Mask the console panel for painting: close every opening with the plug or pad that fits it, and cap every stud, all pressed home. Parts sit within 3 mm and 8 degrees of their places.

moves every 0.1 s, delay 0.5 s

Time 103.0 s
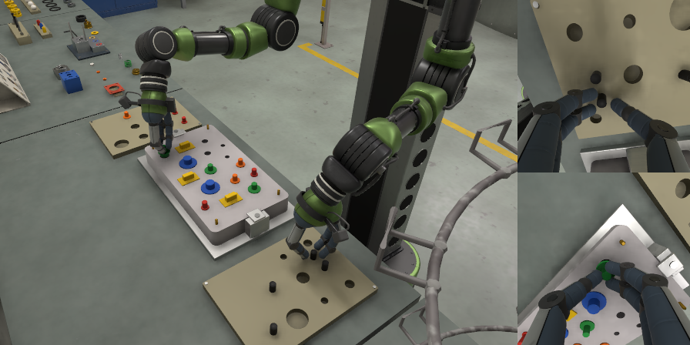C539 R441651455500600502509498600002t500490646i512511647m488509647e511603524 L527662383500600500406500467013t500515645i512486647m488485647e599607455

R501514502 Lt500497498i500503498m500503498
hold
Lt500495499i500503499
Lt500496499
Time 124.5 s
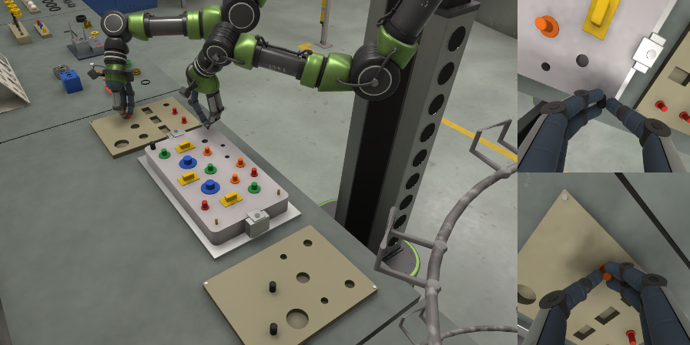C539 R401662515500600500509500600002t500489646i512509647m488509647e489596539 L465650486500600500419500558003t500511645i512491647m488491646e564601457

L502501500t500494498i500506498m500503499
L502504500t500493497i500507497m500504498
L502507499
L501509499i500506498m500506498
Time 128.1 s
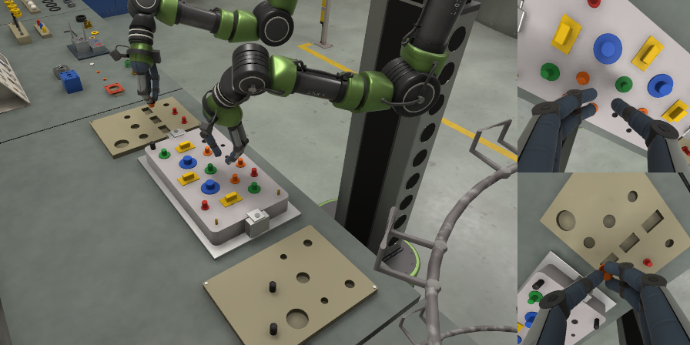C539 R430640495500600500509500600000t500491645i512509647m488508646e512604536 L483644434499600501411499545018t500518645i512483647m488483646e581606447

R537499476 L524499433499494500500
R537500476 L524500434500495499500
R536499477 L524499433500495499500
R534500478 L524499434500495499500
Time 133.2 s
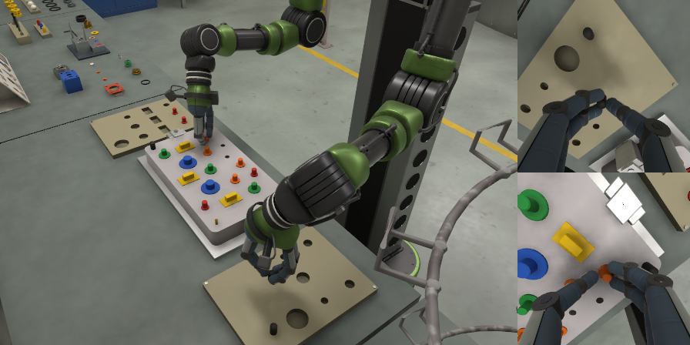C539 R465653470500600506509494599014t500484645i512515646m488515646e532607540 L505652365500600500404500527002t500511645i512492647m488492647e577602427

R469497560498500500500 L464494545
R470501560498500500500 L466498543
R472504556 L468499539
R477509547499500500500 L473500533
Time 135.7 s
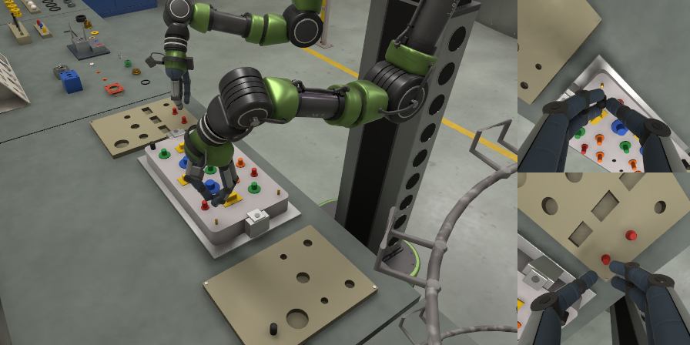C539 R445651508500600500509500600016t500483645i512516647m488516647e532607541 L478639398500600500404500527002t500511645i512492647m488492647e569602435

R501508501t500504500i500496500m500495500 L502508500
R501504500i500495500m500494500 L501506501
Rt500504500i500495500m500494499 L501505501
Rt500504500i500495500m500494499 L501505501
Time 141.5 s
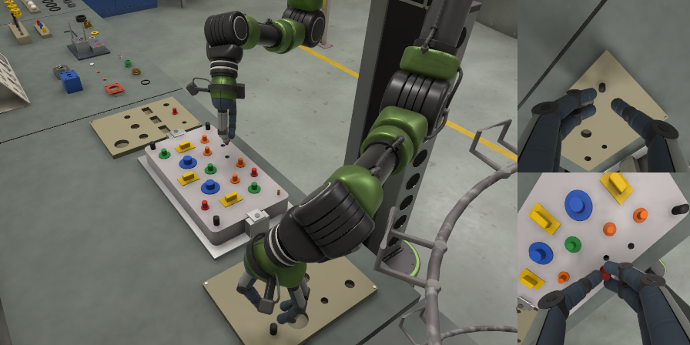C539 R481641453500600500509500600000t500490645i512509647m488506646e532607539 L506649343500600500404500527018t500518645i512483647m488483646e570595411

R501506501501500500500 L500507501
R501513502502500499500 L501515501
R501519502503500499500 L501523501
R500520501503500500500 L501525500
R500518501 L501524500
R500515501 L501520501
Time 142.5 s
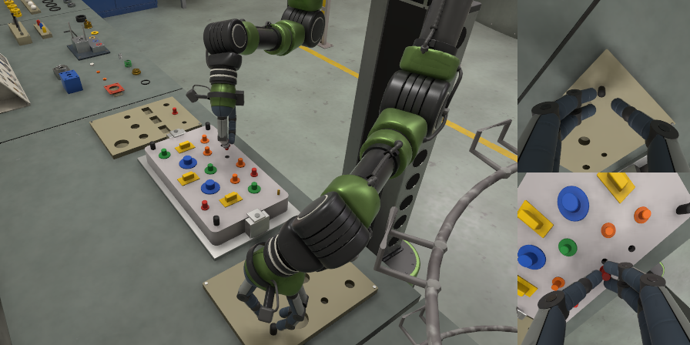C539 R481646454501600503509497600000t500490645i512509647m488506646e531607539 L506656343500600500404500527018t500518645i512483647m488483646e570595411

R500510502 Lt500496500i500505500m500504500
R500512502 Lt500496500i500504500m500504500
R501513502 Lt500496500i500505500m500504500
R501514502 Lt500495500i500505500m500505500
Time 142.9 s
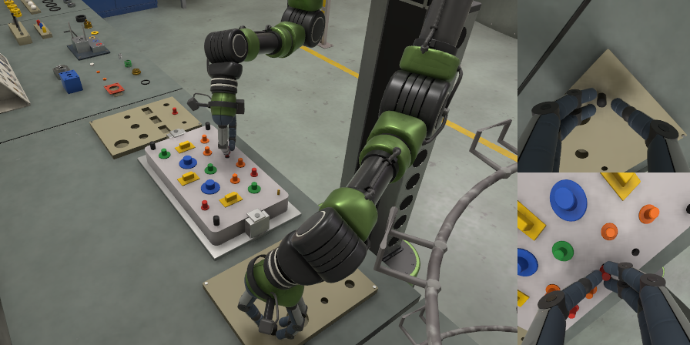C539 R481651454500600504509496599000t500490645i512509647m488506646e532607539 L506662343500600500404500527015t500516645i512485647m488484646e569594410

Lt500501500i500499500m500505500
Lt500498499i500502499m500501499
Lt500496498i500503498m500501499
Lt500495498i500504499
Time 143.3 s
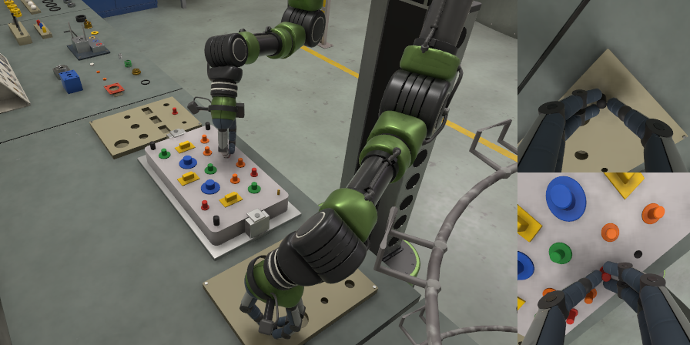C539 R481653454500600504509496599000t500490645i512508646m488506646e532607539 L506662343500600500404500527006t500512645i512490647m488489646e569594410

Lm500502499
hold
Lm500503499
Ri500497500
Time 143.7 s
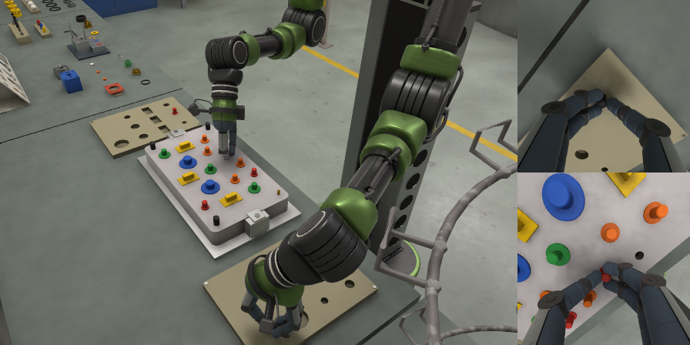C539 R481654454500600504509496599000t500490645i512508646m488505645e532607539 L506662343500600500404500527004t500512646i512491647m488491647e569594410

R501504502t500501500i500500501m500502501 L500493501
R501500502t500497500i500504501m500506501 L500486501
R501498502t500494500i500508501m500510501 L500475502
R501496502t500494500i500508501m500510501 L500466505
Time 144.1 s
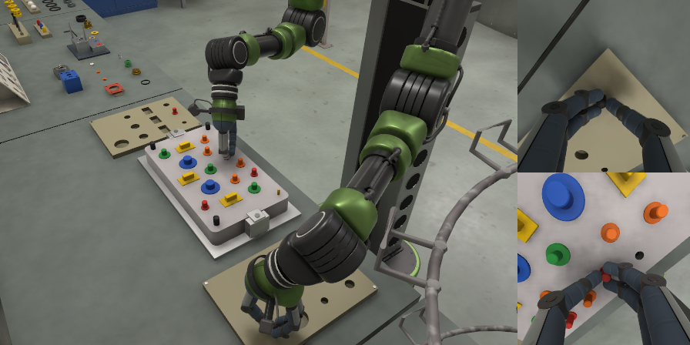C539 R481654454500600504509496599000t500490645i512508646m488505645e532607539 L506662343500600500404500527003t500510645i512491647m488490646e569594410

R501490502i500508501m500509501 L501457514
R500482504i500503500m500503500 L502454524
R493476513 L503459538
R484474526 L503468547
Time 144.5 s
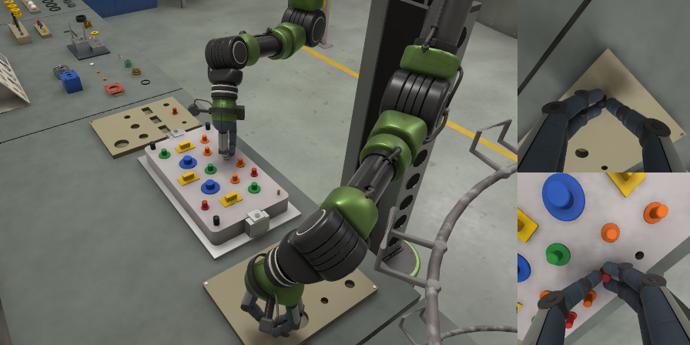C539 R481654454500600504509496599002t500488645i512508646m488507645e532607539 L506659343500600500404500527003t500510645i512491647m488491647e570595411

R473481540499500500500 L503479555
R466489551 L504487559
R462496557 L504494561
R462499559 L504498561
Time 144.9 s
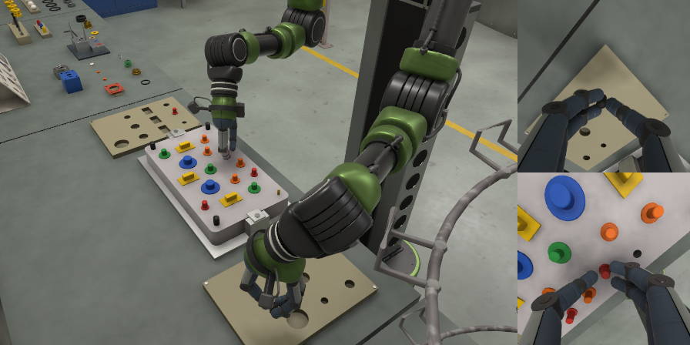C539 R481650454500600504509496599016t500483646i512516647m488516646e532607540 L506646347500600499404500527003t500510645i512491647m488491646e572597416

R461499559499500500500 L504499561
R461500559 L504500560
R461500559 L504500560
R461500559500500501500 L503500560
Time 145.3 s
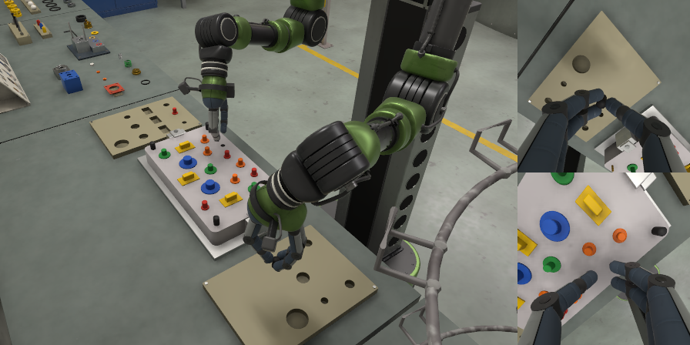C539 R473644465500600503509497600016t500483646i512516646m488516646e534607542 L507639363500600499404500527002t500510645i512491647m488491646e576602425

R461500559500500501500 L504500561
R461500559 L504500560
R463503556500500500500 L504500556
R466505551 L504500550
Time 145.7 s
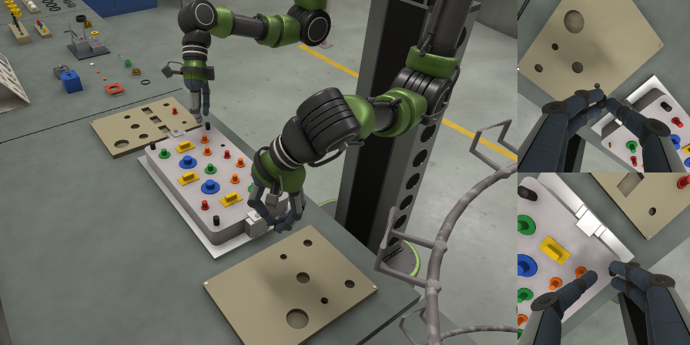C539 R460644485501600501509499600016t500483646i512516646m488516646e535607543 L508638383500600499404500527002t500510645i512491647m488491646e584606438

R475512539500500500500 L503500541
R484516526 L503500531
R492513514 L502499519
hold
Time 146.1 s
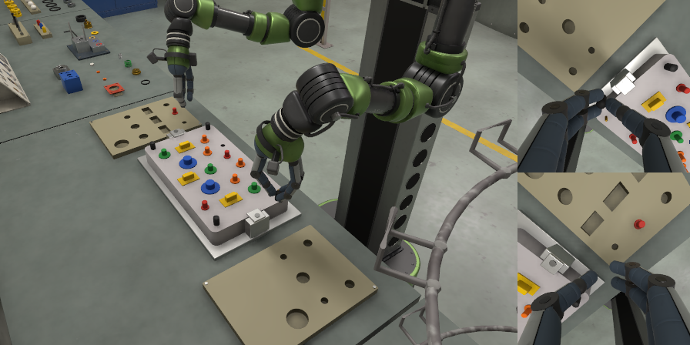C539 R447644505500600500509500600016t500483646i512516646m488516646e531607541 L510638404500600499404500527002t500510645i512491647m488491646e593607449

hold
L501500500
hold
hold
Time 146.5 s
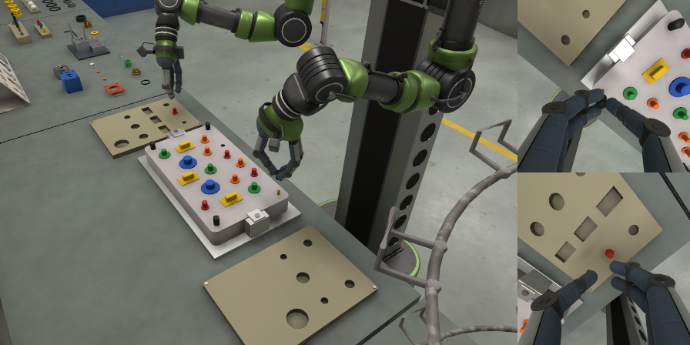C539 R437649520501600500509500600016t500483646i512516646m488516646e523606541 L510638420500600499404500527002t500510645i512491647m488491646e601607453

hold
hold
R502499499 L502500499
hold
hold
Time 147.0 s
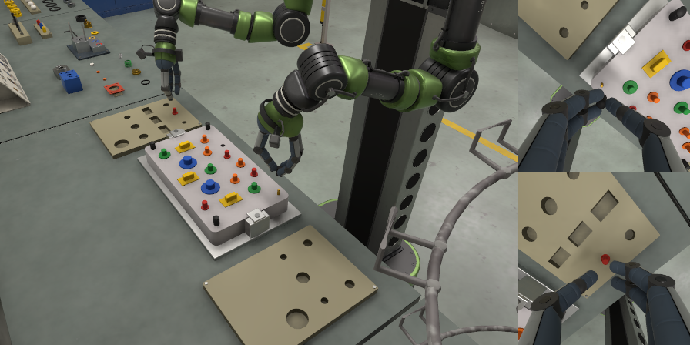C539 R436650521500600500509500600016t500483646i512516646m488516646e523606541 L511638421500600500404500527002t500510645i512491647m488491646e602607453

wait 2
R501508500 L501506500
R501516500 L501512499
R501524501 L501518499
R501526501 L501519500
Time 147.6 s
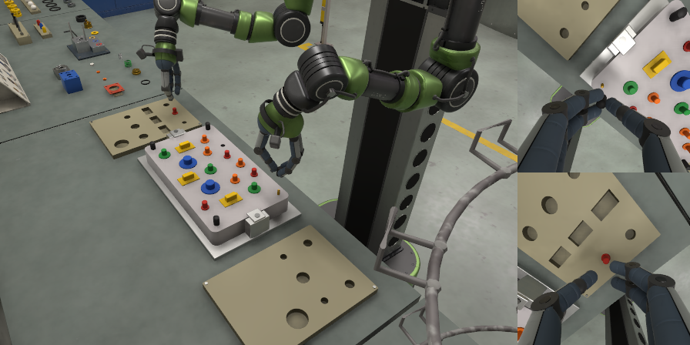C539 R437650521500600500510500600016t500483646i512516646m488516646e524606541 L511639420500600500404500527002t500510645i512491647m488491646e602607454

R501524501 L502518500
R501520500 L501515501
R501514500 L501511500
R501509500t500504500i500496500m500497500 L501508500
Rt500505500m500496500 L501506500
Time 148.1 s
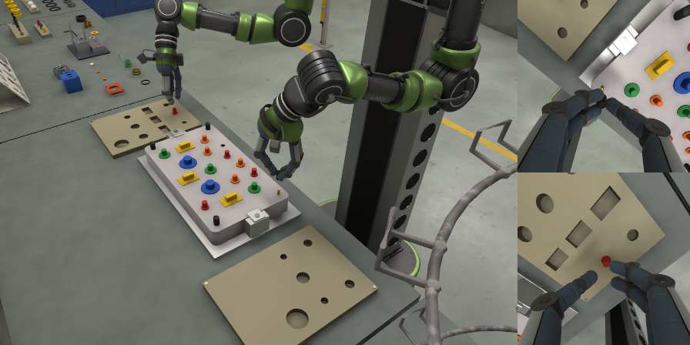C539 R437655521500600500509500600016t500483646i512516646m488516646e524607541 L511643420500600500404500527002t500510645i512491647m488491646e603607454

Rt500505500i500495500 L501505500
Rt500505500i500495500m500496500 L501504500
Rt500505500i500495500m500496500 L501504500
Rt500505500i500495500m500496500
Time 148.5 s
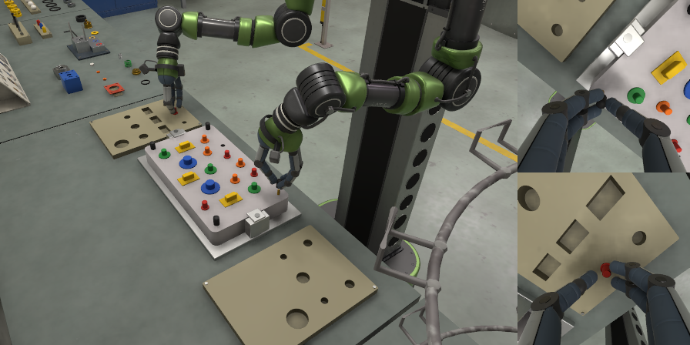C539 R437662521500600500509500600016t500483646i512516646m488516646e524607541 L511648420500600500404500527002t500510645i512491647m488491646e604607455

Rt500500499i500499500m500496500
Rt500503498i500498499m500499499
Rt500504498m500498499
Ri500497499
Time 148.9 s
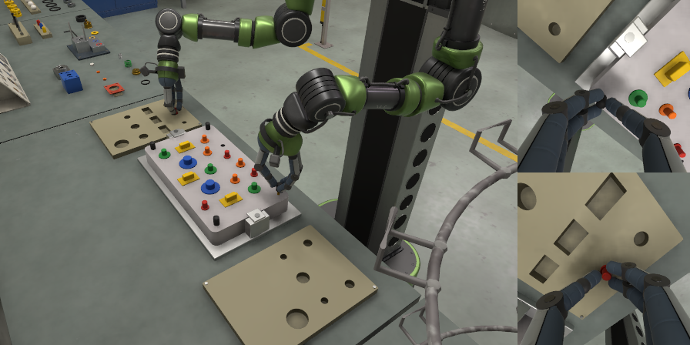C539 R437663521500600500509500600006t500489646i512511647m488512646e524607541 L511649420500600500404500527002t500510645i512491647m488491646e604606455

hold
Ri500498499
hold
L501501501t500495498i500504498
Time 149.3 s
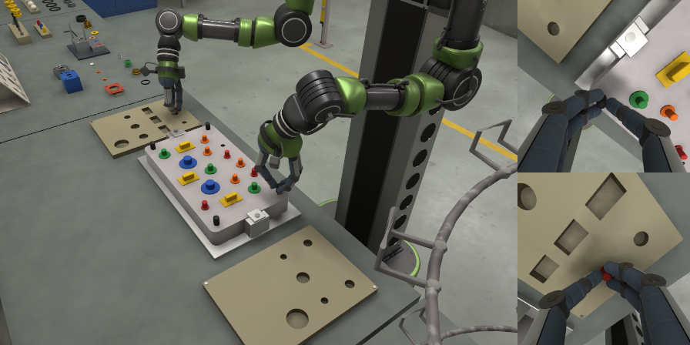C539 R437662521500600500509500600002t500490645i512509647m488510646e524607541 L511650420500600500404500527002t500510645i512491647m488491646e604606455

L500504501i500505498m500504498
L500507501
L501509500
L501509500m500504499
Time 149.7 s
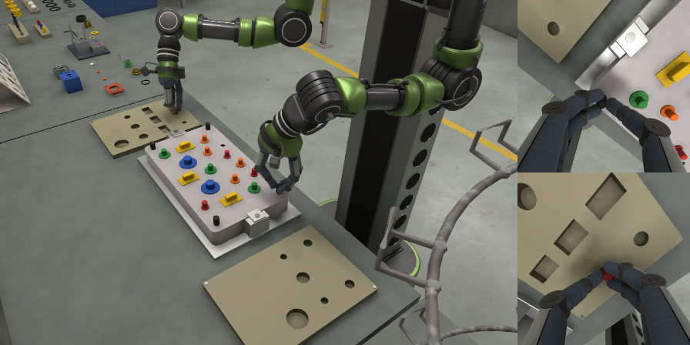C539 R437662521500600500509500600001t500492645i512509647m488510646e524607541 L511650420500600500404500527002t500510645i512491647m488491646e604606455

L502510500
L502510500t500495498m500504499
L502509500t500494498m500505498
L502507500t500493497
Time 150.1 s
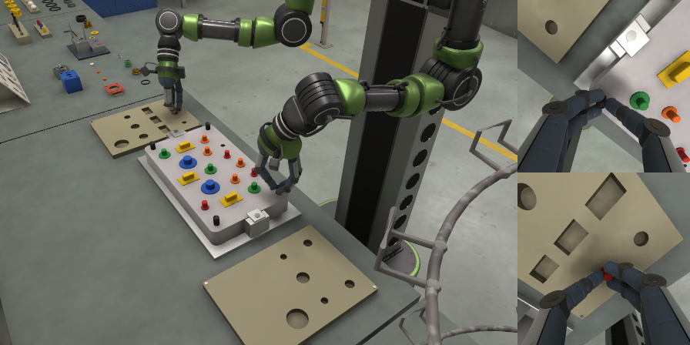C539 R437662521500600500509500600001t500492645i512509646m488510646e524607541 L511652420500600500404500527001t500510645i512492646m488491646e604606455

Lt500494498
hold
hold
L502502500t500497499i500501500m500503499
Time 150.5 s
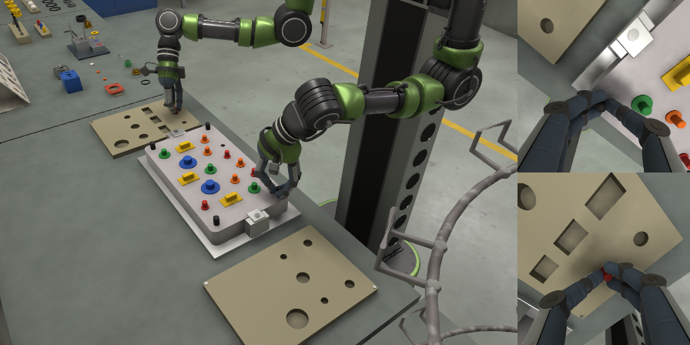C539 R437662521500600500510500600001t500492645i512509646m488510646e524607541 L511654420500600500404500527000t500509644i512495645m488492646e604606455

L502500500t500501500i500501500m500501500
L501499500t500502500i500498500m500498500
L501499501t500503500i500497500m500497500
L501496501t500503500i500495500m500496500
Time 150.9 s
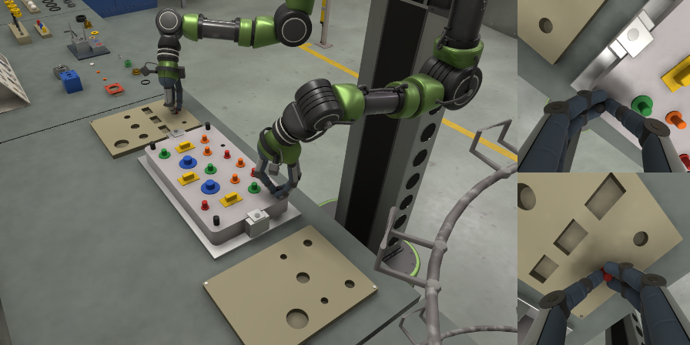C539 R437663521500600500510500600001t500492645i512509646m488510646e524607541 L511654420499600500404499527000t500509644i512495645m488491646e604606455

L501492501t500505500i500491500m500495500
L501492500i500490501m500494500
Lt500503501i500491501m500496501
Li500496501m500498501
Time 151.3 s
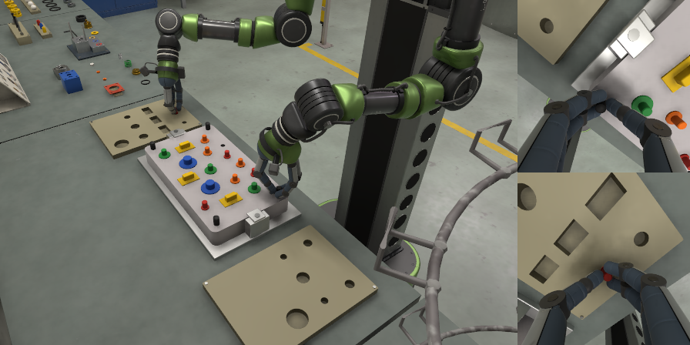C539 R437663521500600500509500600001t500492645i512509646m488510646e524607541 L511654420500600500404500527002t500511644i512494645m488490646e604607455

Lt500498501i500503501m500503501
Lt500496500i500504500m500504500
Lt500495500i500504500m500505500
Lt500495500i500505500m500505500
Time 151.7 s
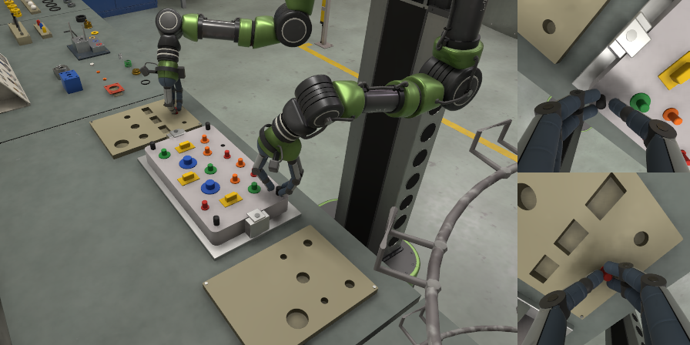C539 R437662521500600500509500600001t500492645i512509646m488510646e524607541 L511652420500600500404500527014t500516645i512485646m488484646e604606455

Lt500495500m500505500
Lt500495500i500505500m500505500
Lt500501500i500505500m500500499
Lt500498499i500502499m500503499
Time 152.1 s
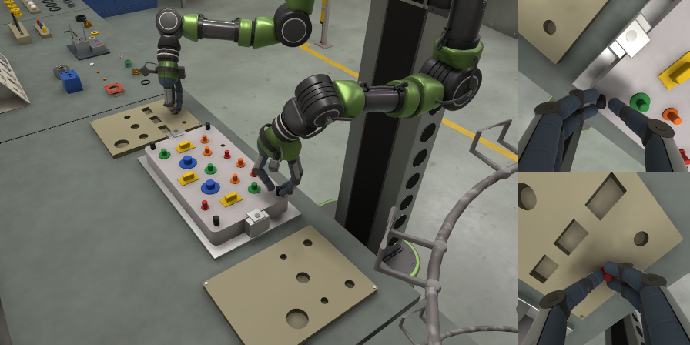C539 R437662521500600500510500600001t500492645i512509646m488510646e524607541 L511652420500600500404500527009t500513645i512487646m488487647e604606455

Lt500494497i500503498m500505498
Lt500492497
hold
L501502501t500495498i500503499
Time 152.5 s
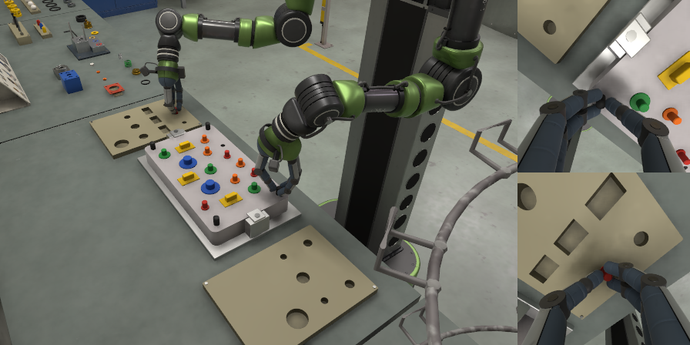C539 R437662521500600500510500600001t500492645i512509646m488510646e524607541 L511652420500600500404500527004t500510646i512490647m488490647e604606455

L501505500
L502508500
L502510500
Lt500494498i500505498m500503499
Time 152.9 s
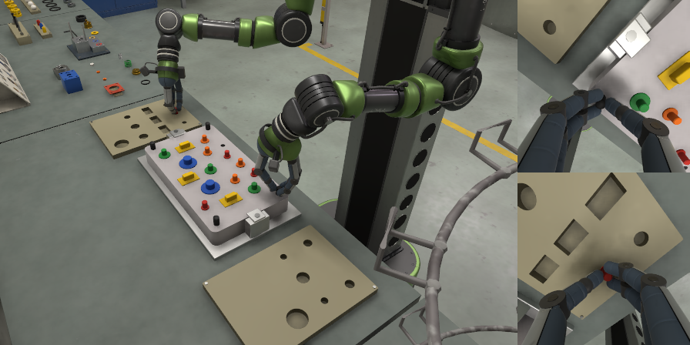C539 R437662521500600500510500600001t500492645i512509646m488510646e524607541 L511652420500600500404500527002t500509645i512490646m488490647e604606455

L502506500
Li500506498
hold
hold
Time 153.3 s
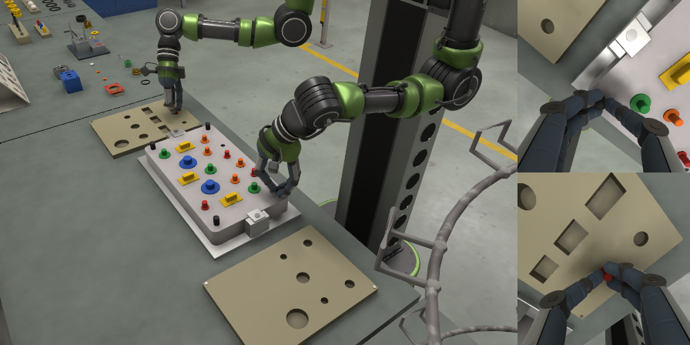C539 R437662521500600500510500600001t500492645i512509646m488510646e524607541 L510654420500600500404500527000t500509645i512491646m488493646e604606455

L502502500t500497499i500503499m500501500
L502500500t500501500i500501500m500501500
L502499500t500502500i500498500m500498500
Lt500503500i500497500m500497500
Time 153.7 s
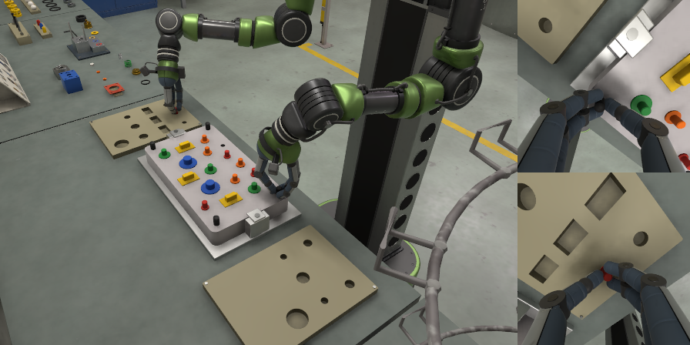C539 R437662521500600500510500600001t500492645i512509646m488510646e524607541 L510654420500600500404500527000t500508645i512491646m488493646e604606455

L502496500t500503500i500496500m500495500
L501493500t500501500i500499500m500502501
L501492500t500501500i500499500m500503501
hold
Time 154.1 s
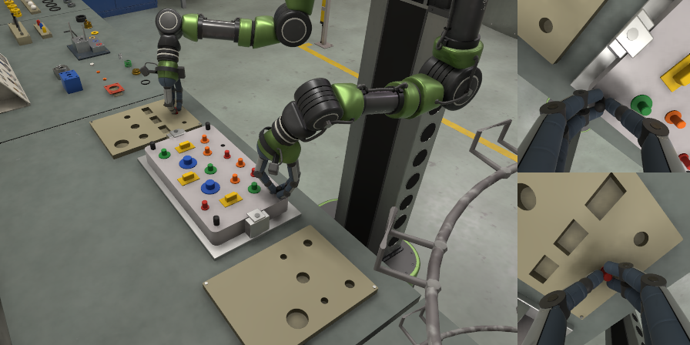C539 R437663521500600500509500600001t500492645i512509646m488510646e524607541 L511654420500600500404500527000t500509645i512490646m488493646e604606455

Lm500500499
Lt500496499i500503500m500502499
Lt500497499
L501500500i500502499
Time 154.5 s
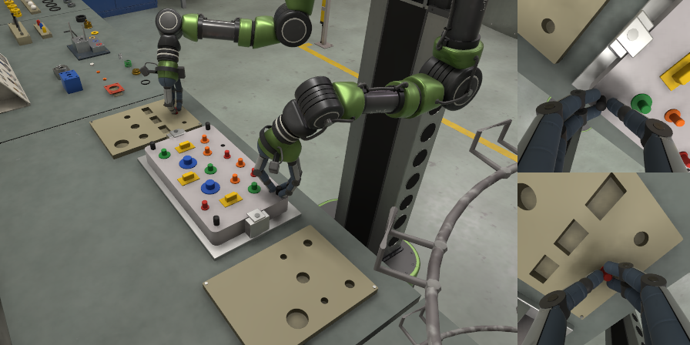C539 R437662521500600500509500600001t500492645i512509646m488510646e524607541 L511653420500600500404500527006t500512645i512487646m488492647e604606455

L501503500t500498499i500502499
L501505500t500497499i500502499m500502499
L501508500i500503499m500503499
L501509500t500497499
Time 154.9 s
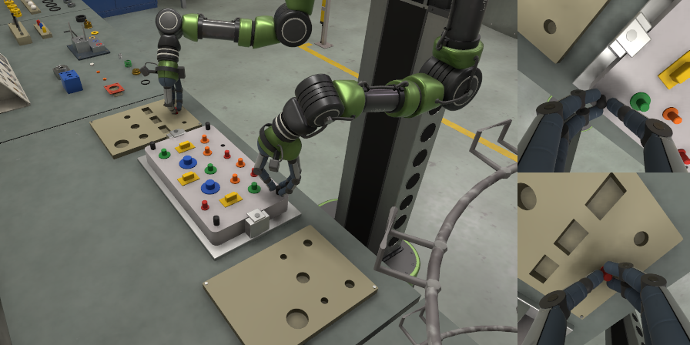C539 R437662521500600500509500600001t500492645i512509646m488510646e524607541 L511652420500600500404500527004t500511645i512488646m488493646e604606455

L501507500t500497499
hold
Lt500497499
Lt500496498i500503499
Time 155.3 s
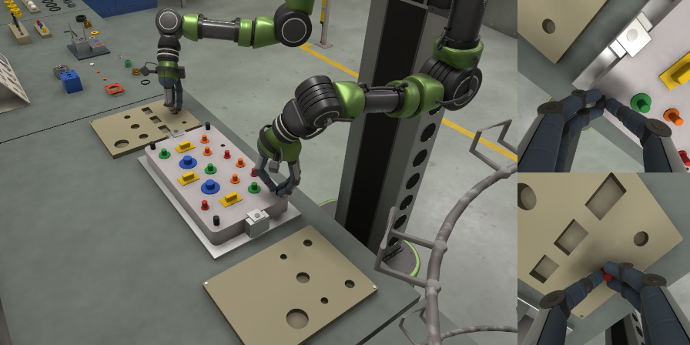C539 R437662521500600500510500600001t500492645i512509646m488510646e524607541 L511654420500600500404500527001t500510644i512489646m488494646e604606455

Lt500495498i500504499m500502499
hold
L501502500t500498500i500502500m500501500
L501500500t500501500i500500501m500500501
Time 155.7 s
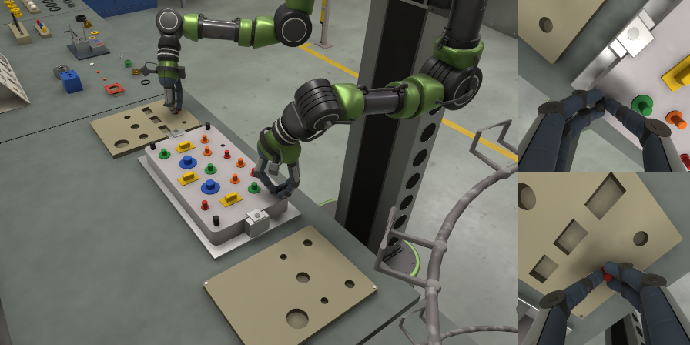C539 R437662521500600500510500600001t500492645i512509646m488510646e524607541 L511655420500600500404500527000t500510644i512490646m488495645e604606455

L501499500t500502500i500498500m500498500
Lt500503500i500497500m500497500
L501496500t500504500i500495500m500495500
L501492500
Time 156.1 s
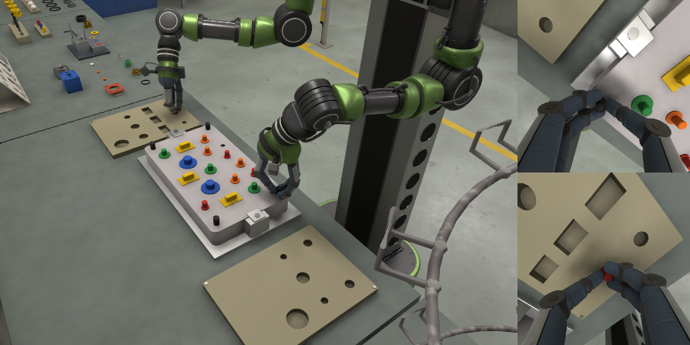C539 R437662521500600500509500600001t500492645i512509646m488510646e524607541 L511655420500600500404500527000t500509644i512490645m488496645e604606455

L501491500t500498501i500498501m500502501
L501493500t500498501i500498501m500503501
Lt500498501
Lt500497501m500504500
Lt500496500
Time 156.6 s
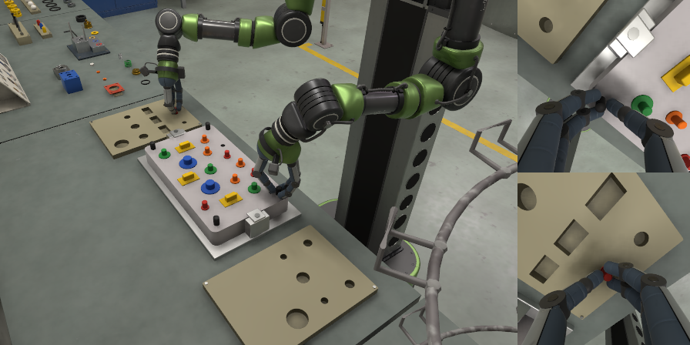C539 R437662521500600500509500600001t500492645i512509646m488510646e524607541 L511654420500600500404500527007t500513644i512486646m488492645e604606455

Lt500499500m500502499
Lt500495497i500505498m500505497
Lt500492495i500508497m500508496
L501500500t500491495i500508497m500508496
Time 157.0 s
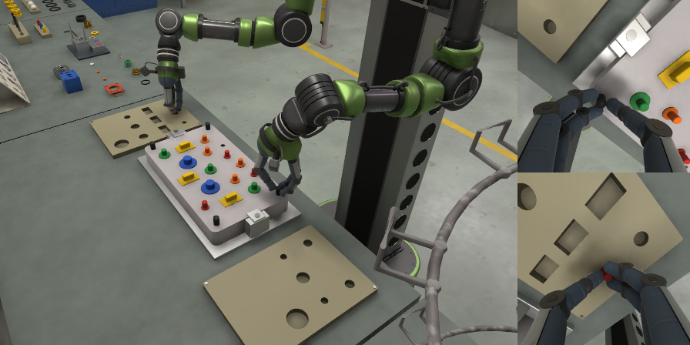C539 R437662521500600500510500600001t500492645i512509646m488510646e524607541 L511652420500600500404500527006t500512645i512484647m488493647e604606455

L501501500t500491496i500507498m500507497
L502502499t500490495i500508497
L502505499t500488494i500509496m500504498
L502506499t500487493i500511496m500504498
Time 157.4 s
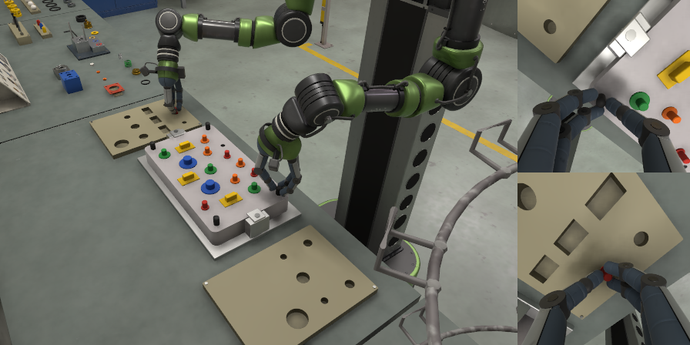C539 R437662521500600500510500600001t500492645i512509646m488510646e524607541 L511652420500600500404500527004t500510645i512485646m488495647e604606455

L503508499t500486493i500511496m500504498
L503508499m500507497
hold
hold
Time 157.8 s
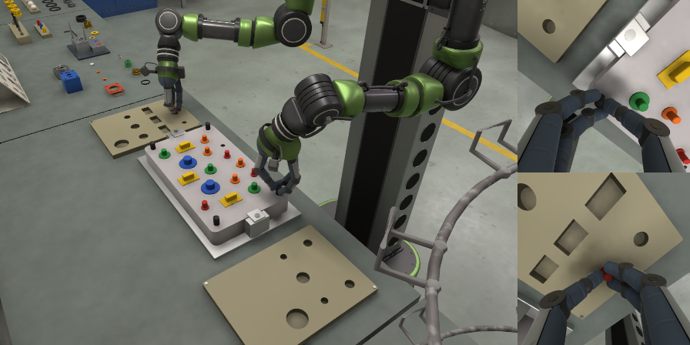C539 R437662521500600500510500600001t500492645i512509646m488510646e524607541 L510652420500600500404500527000t500508644i512488645m488501644e604606455

hold
R501492500 L503502499t500490495i500507497m500503498
R501483499 L503500499t500496498i500502499m500501499
R503470497 L503499499t500501500i500499500m500499500
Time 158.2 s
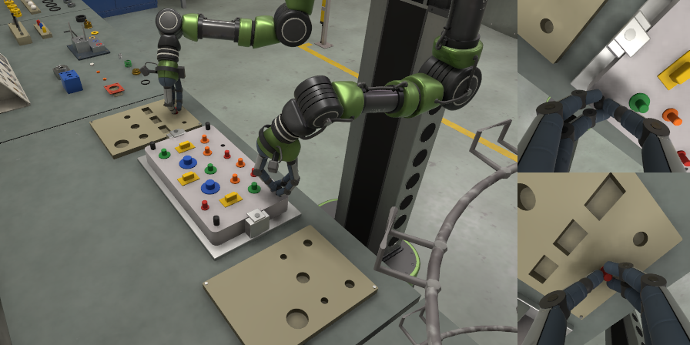C539 R437663521500600500510500600001t500492645i512509646m488510646e524607541 L510653420500600500404500527000t500507643i512490645m488504642e604606455

R506460493 L503497499t500502500i500498500m500498500
R514454483 L503491499t500503500i500497500m500496500
R523455472 L503483498i500497500
R531464461 L505472490i500498500m500496501
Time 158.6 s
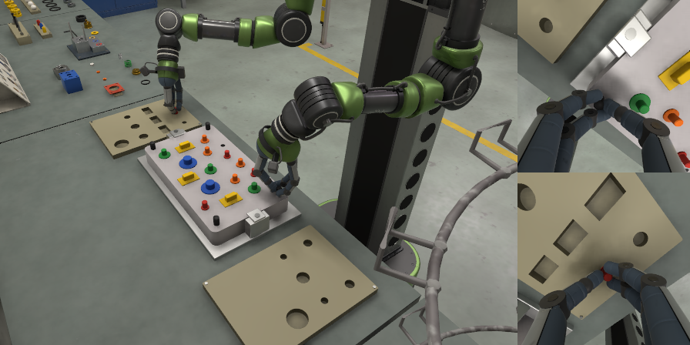C539 R436662521500600500510500600001t500492645i512509646m488510646e524607541 L510654420500600500404500527000t500507643i512490644m488504642e604606455

R536476454 L506466480t500504501i500495501m500487503
R539487450 L510469464t500511502i500490502m500480504
R540494448 L513476450t500511502i500492501m500481503
R541498447 L516486439t500509501i500495501m500487502
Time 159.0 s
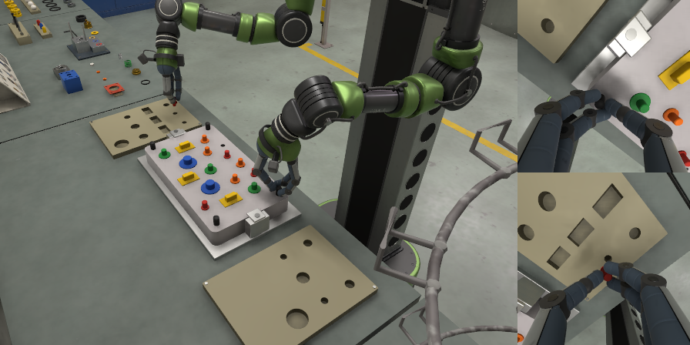C539 R438651519500600500510500600001t500492645i512509646m488510646e525607541 L511653420500600500404500527000t500510643i512487645m488503642e604607455

R541499447 L517492435m500493501
R541499447 L518496434
R541499448 L517498435
R539500450 L517499437
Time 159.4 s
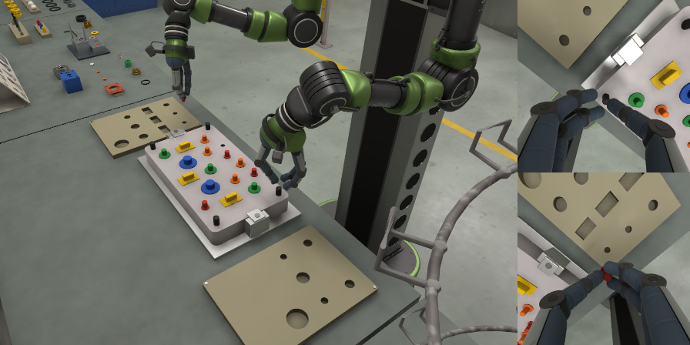C539 R450641502500600501509499600001t500492645i512509646m488510646e533607542 L513642412500600500404500527016t500517644i512480646m488487645e599607453

R536500455 L515500442m500499500
R529500463 L513499452
R522499472 L510499464
R514499483 L506499479
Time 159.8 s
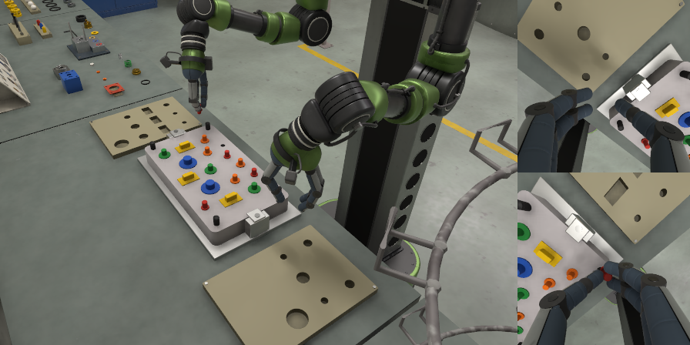C539 R464640484500600501510499600001t500492645i512509646m488510646e537607544 L518639391499600500404499527029t500523645i512477647m488478646e591607445

L503499491
hold
R500500502499500500500
R500500502
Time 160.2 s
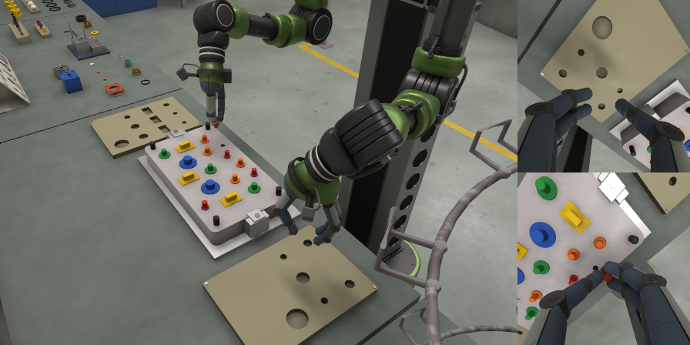C539 R474641470500600501510499600001t500492645i512509646m488510646e536607544 L522639373500600500404499527029t500524645i512477647m488477646e586606437

hold
hold
hold
L500499501
